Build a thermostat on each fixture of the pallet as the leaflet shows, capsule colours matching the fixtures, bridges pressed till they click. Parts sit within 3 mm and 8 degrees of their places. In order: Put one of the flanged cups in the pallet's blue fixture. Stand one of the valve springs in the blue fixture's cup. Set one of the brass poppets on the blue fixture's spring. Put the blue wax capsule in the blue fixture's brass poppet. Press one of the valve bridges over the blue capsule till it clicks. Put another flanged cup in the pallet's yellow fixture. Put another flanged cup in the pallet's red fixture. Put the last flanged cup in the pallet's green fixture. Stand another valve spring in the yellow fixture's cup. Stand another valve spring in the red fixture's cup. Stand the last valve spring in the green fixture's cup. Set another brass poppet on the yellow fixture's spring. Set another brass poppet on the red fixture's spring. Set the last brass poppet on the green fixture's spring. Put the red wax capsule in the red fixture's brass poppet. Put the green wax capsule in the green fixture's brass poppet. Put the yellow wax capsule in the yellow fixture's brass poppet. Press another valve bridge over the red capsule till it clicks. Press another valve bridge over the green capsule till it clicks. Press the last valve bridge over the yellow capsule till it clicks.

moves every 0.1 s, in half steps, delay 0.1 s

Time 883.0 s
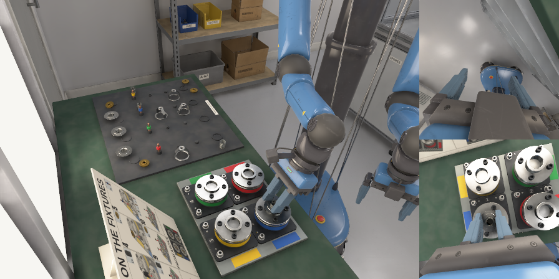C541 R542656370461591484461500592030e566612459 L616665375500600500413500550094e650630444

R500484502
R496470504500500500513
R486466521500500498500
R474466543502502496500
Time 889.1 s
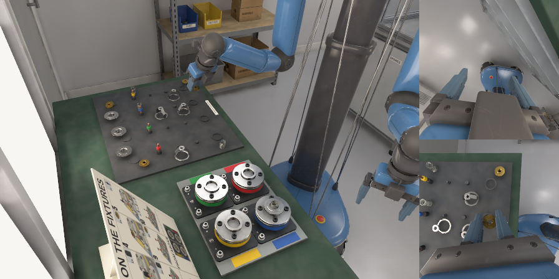C541 R490656503470588536576500564030e571633521 L616665375500600500413500550094e650630444

R514494396502456504500
R517496392502456504500
R521494385500456502500
R524494381500456502500
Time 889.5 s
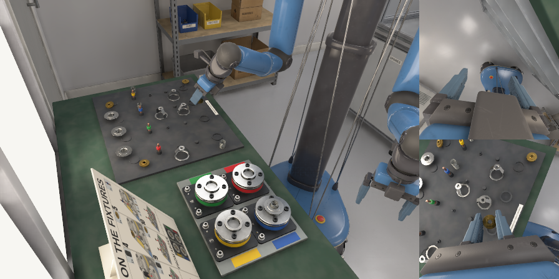C541 R493654480456586526551500586030e568633520 L616665375500600500413500550094e650630444

R528494379500458504500
R534494376500460502500
R540494377500464500500
R544494379498470500500
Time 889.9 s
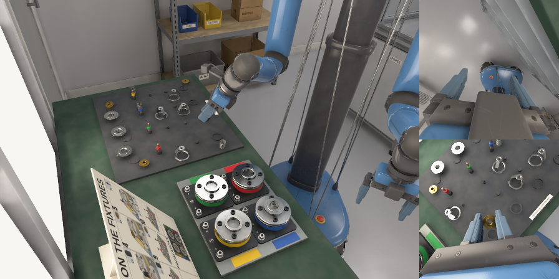C541 R500653453448585512521499598030e564633512 L616665375500600500413500550094e650630444

R546492381498472500500
R549492383500478498500
R553492382500484496500
R557492384
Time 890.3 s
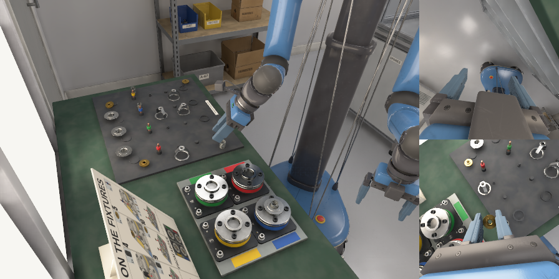C541 R510651427447585501501499600030e561631498 L616665375500600500413500550094e650630444

R557492386498498496500
R559492388497506494500
R563490389499516492500
R565490391499526490500
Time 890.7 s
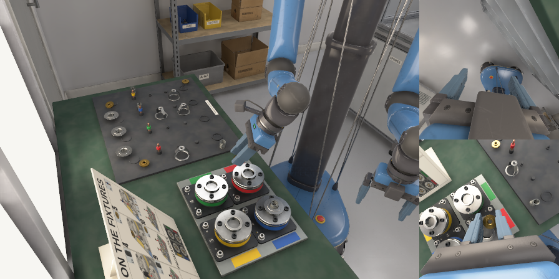C541 R523649401449586500500500600030e562623477 L616665375500600500413500550094e650630444

R566492395497530490500
R559496410497528490500
R547500427497524492500
R529504453497516494500
